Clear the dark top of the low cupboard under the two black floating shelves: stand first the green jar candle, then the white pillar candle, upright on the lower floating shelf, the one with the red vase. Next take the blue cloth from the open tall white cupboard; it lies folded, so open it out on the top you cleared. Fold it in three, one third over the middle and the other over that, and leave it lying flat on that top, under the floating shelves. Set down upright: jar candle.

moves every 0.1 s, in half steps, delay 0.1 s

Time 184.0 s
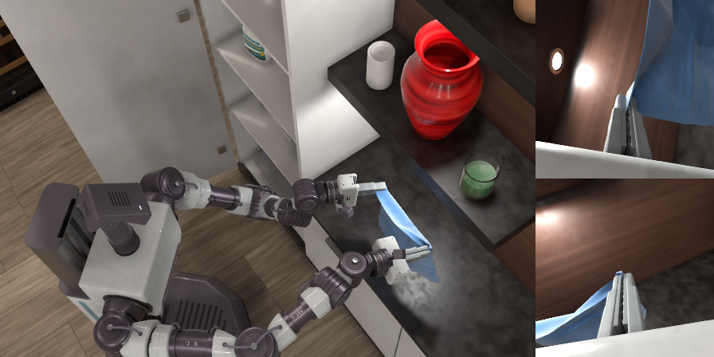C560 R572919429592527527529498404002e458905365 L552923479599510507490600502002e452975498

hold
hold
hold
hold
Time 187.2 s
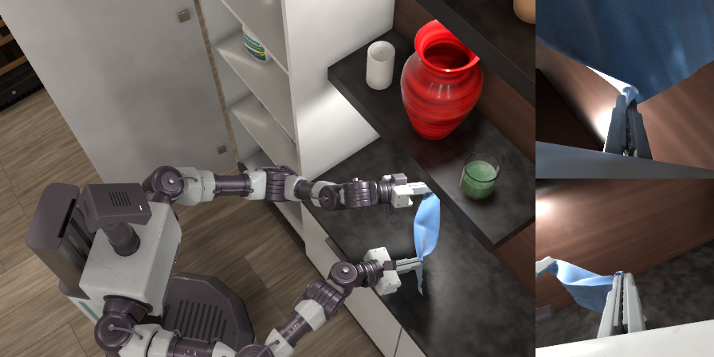C560 R566926424593528525527498404002e457909356 L587927475597521514477545586002e469951502

R491504496 L529500483524508505500
R490504494500500502500 L529498483524510505500
R489504497 L530498478524512505500
R487504499 L528498479522512505500
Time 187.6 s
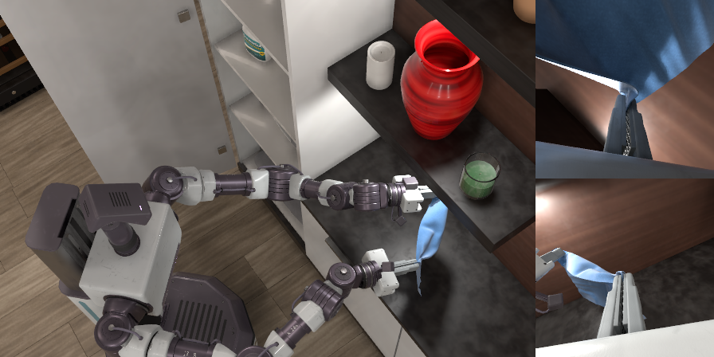C560 R565927424592529525527497404002e456910355 L592928472597522512481531593002e471948500

R487504499 L527502477521512503500
R489504498 L527502477521514503500
R489504498 L529502474521516503500
R487504499 L527500475519516504500
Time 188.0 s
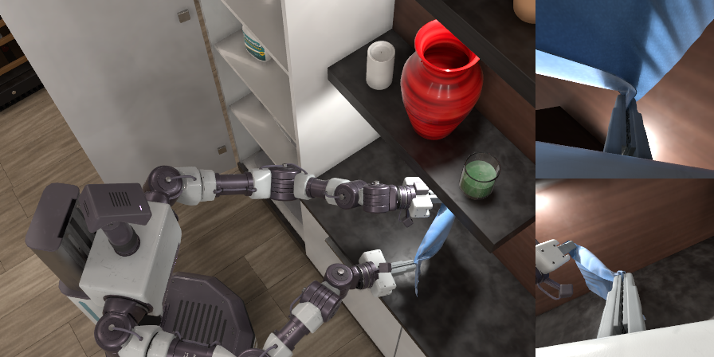C560 R563929424592529525527498404002e456910354 L599929467597523506490514598002e474941497

R487502499 L526500473519516502500
R487502499 L525502469518516500500
R489502498 L523500470516516500500
R490504500500500502500 L522500472515514501500
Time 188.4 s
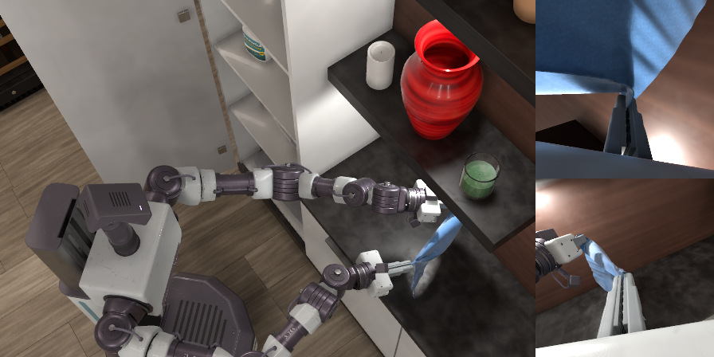C560 R561930424592529525527498404002e456911353 L604930462597523500500503600002e476937495

R490502500 L519500475513512501500
R490500500 L514500480510510500500
R492500500 L507496488506508499500
L500498492
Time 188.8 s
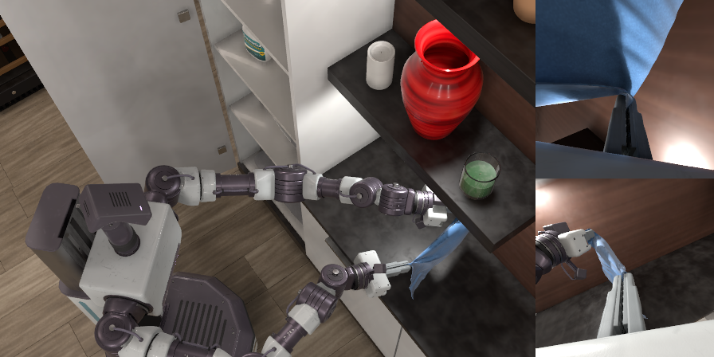C560 R560931424592530525527498404002e455912352 L608931458597524493508495600002e479930490

L497496497502502500500
hold
L496496499
hold
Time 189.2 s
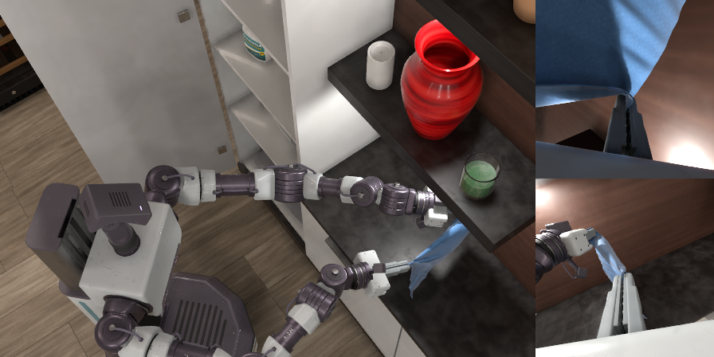C560 R560931425592530525527498404002e455912352 L608931458597524493509494599002e479930490

hold
hold
hold
hold
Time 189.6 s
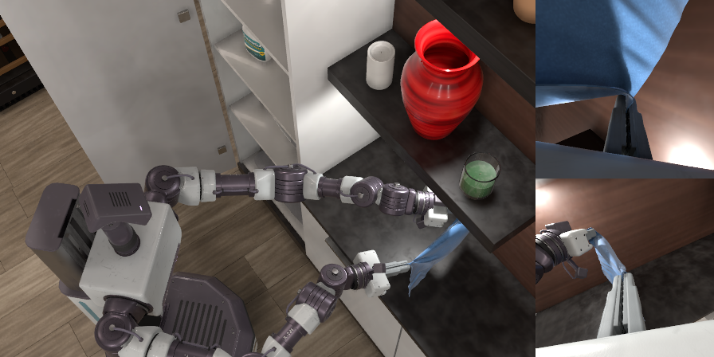C560 R560931425592530525527498404002e455912352 L608931458597524493509494599002e479930490

hold
hold
hold
hold
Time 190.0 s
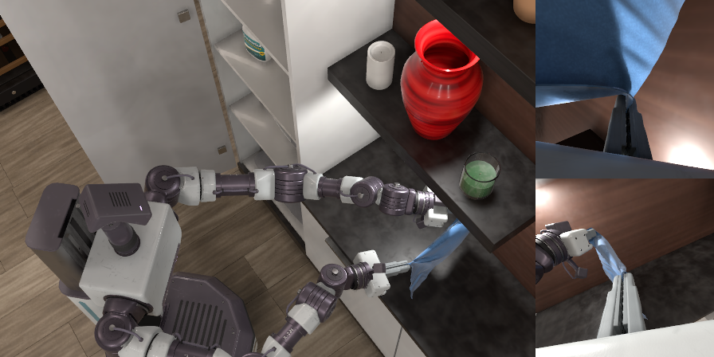C560 R560931425592530525527498404002e455912352 L608931458597524493509494599002e479930490

hold
hold
hold
hold
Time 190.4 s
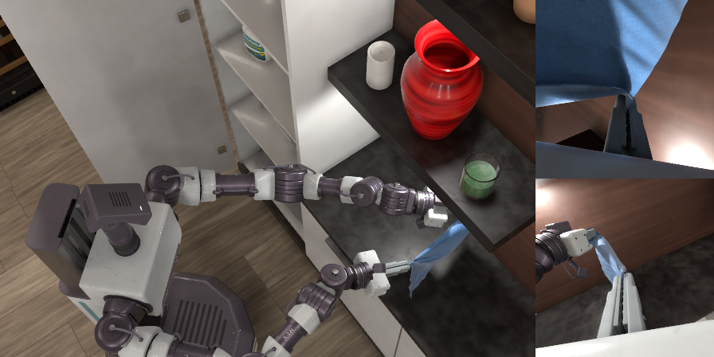C560 R560931425592530525527498404002e455912352 L608931458597524493509494599002e479930490

hold
hold
hold
hold
hold
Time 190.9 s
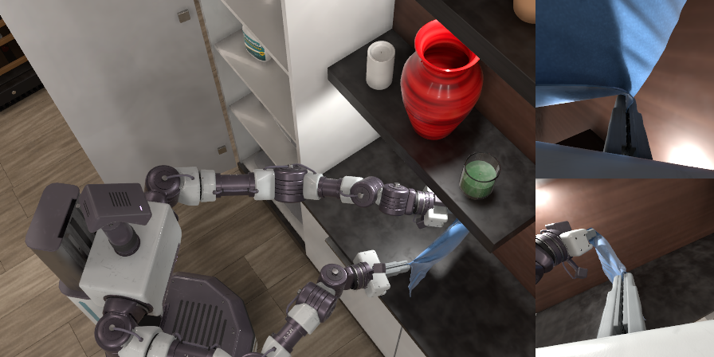C560 R560931425592530525527498404002e455912352 L608931458597524493509494599002e479930490

hold
Le502502481
Le500510475
Le499512471
Le499512471
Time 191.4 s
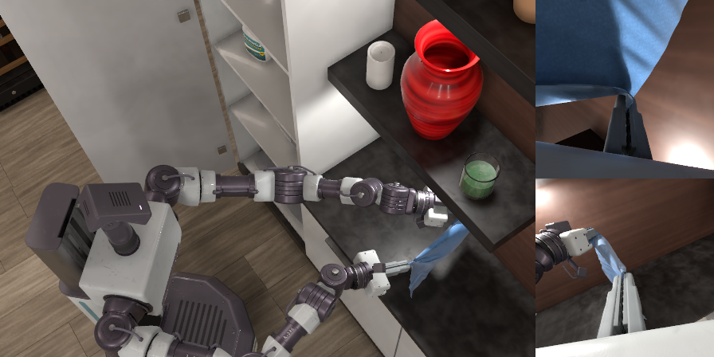C560 R560931425592530525527498404002e455912352 L608931458597524492509494599002e478932487

hold
hold
hold
hold
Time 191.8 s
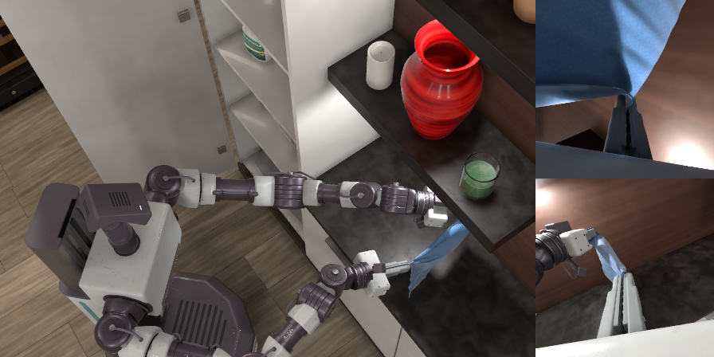C560 R560931425592530525527498404002e455911352 L608931457597524493509494599002e478934485

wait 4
R497498497 L497498497
R494502491504504501500 L497502488500502498500e502500481
R492506485509506504500 L496508476501502496500
R491512480516508506500 L495518464501504496500
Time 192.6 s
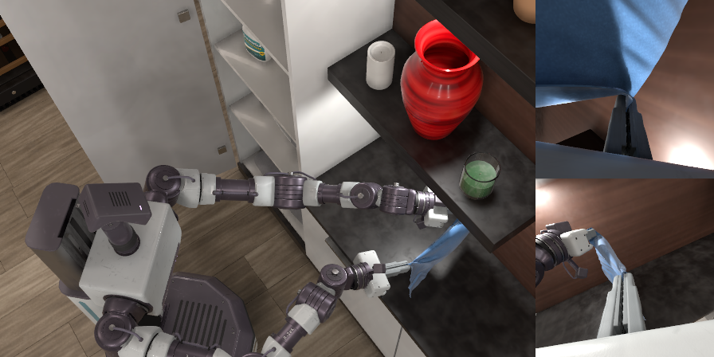C560 R559931424592530525526500403002e455912351 L608932456597523492510495599002e478935484

R490516476520508507500 L495522456501506496500
R488520476524510506500 L496526458501506496500
R489522482527510508500 L494528466e501500485
R493524489527510508500 L494532477500504498500
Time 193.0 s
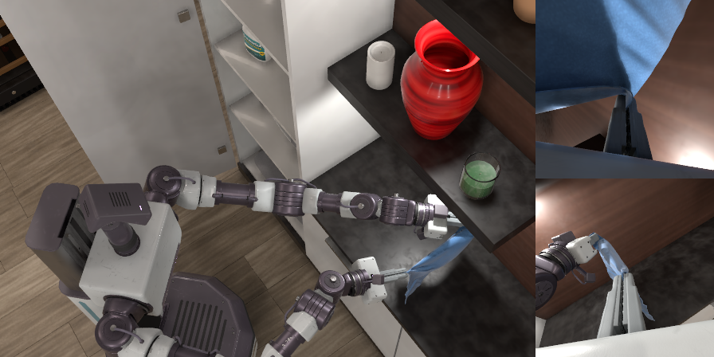C560 R558935420592531523520515403002e453918348 L608937448597521489513494599002e477937480

R495524495527510508500 L494532491
R496528501529510509500 L495536497
R495532503530510511500 L494538501500500502500
R494534508530510513500 L493538504501500504500
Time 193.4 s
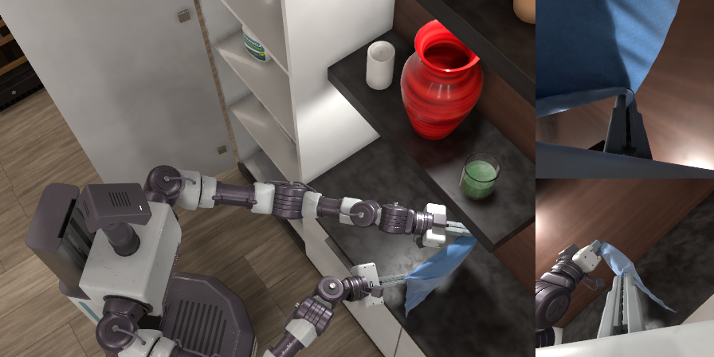C560 R557940419592532523513532406002e453923347 L608943446597520487514494599002e477938480

R493534512530510513500 L492540508501500506500
R491534514530508513500 L491538513501500506500
R488532519530508513500 L490534519502498508500
R484530529530508515500 L486530528501496512500
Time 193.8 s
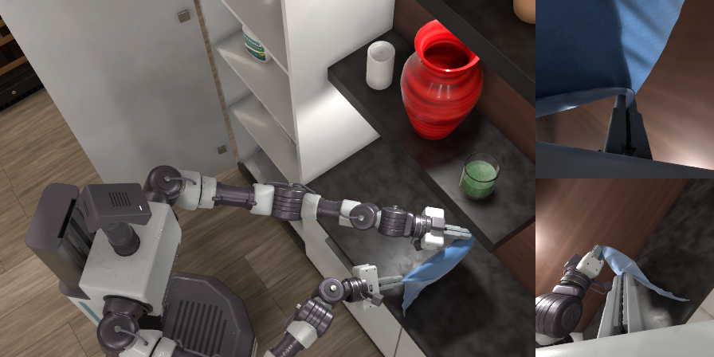C560 R556948422590536525502554416002e452933350 L607953448596524488514494599002e476941481

R481528540529508516500 L481528540502494518500
R478532546529508516500 L477530549503492520500
R475530551527508516500 L476528553501492522500
R475528549524506515500 L474528554501490522500
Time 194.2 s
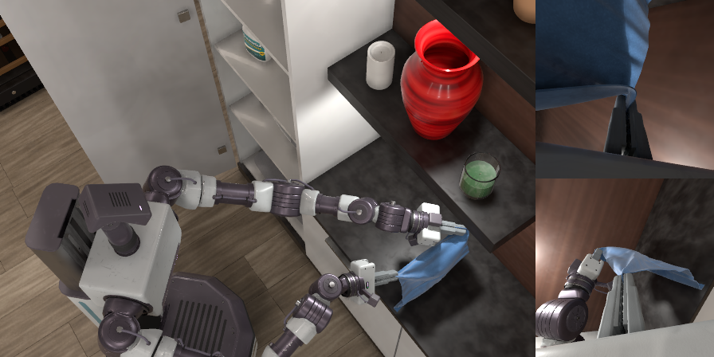C560 R553954429588539527492568427002e452938355 L605959455594534492511494599002e475943486

R475528549522504513500 L472526552501490520500
R474530545519502512500 L472526546502490516500e495512512
R476528539515502511500 L475526541501492514500
R476528537513500509500 L476528539501490514500
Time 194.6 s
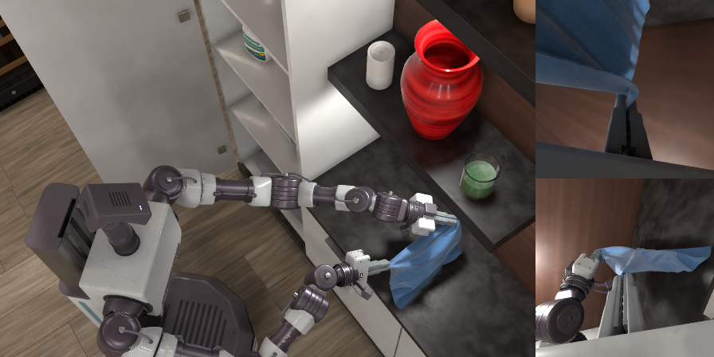C560 R549960439585543531483577439002e451944361 L600965466589546498505494600002e474946491

R476528539512498507500 L477528541499490513500
R475528541512496507500 L476528539499490513500
R475528539512496507500 L475528539498490511500
R476528537513496509500 L475526539500490510500
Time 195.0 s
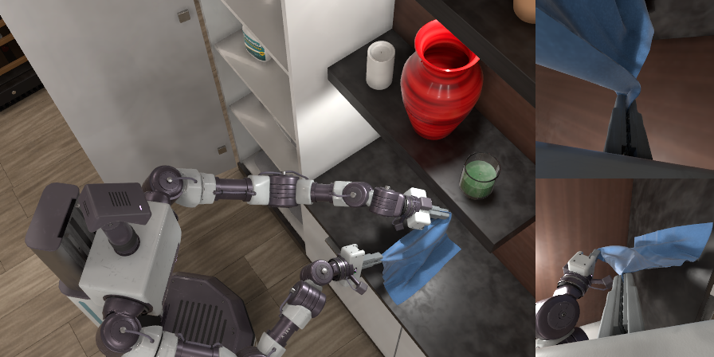C560 R545966447582545535479581445002e450949366 L596971474584554504499495600002e472948495

R476528537510496508500 L475528539500490510500
R476526539510496508500 L476526537498490511500
R476528537510494508500 L476526537498490511500
R476528535508494508500 L476526537498490511500
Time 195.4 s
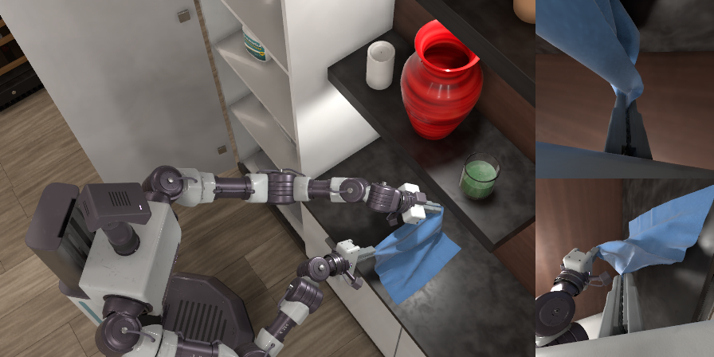C560 R540972455578547541475584451002e449953370 L591977482579560509492495600002e470951498

R476528535508494508500 L476528535500488510500
R476528537508494506500 L474528537498488509500
R478526536508494506500 L476526535498488509500
R477524532506494507500 L477524532498490509500
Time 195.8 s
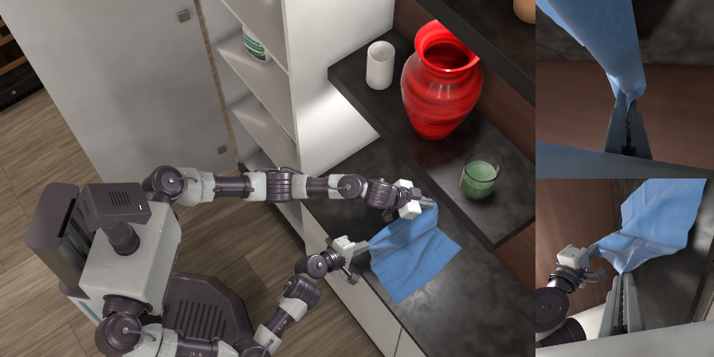C560 R536978463574548547473585455002e447956373 L587983490574566514485495599002e468953501

R479518526505494505500 L480520528499492506500
R484514518503494503500 L483514523499494504500
R489510513503496503500 L487508513501494504500
R494504508 L493504506500496502500
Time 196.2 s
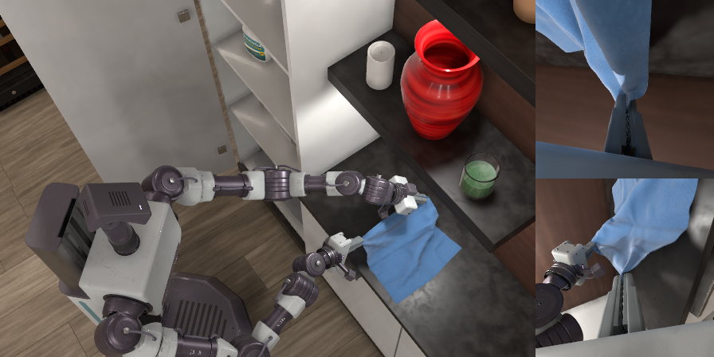C560 R532983469570550552472585456002e446959377 L584988497570570518479495598002e467955503

hold
R498496499
hold
hold
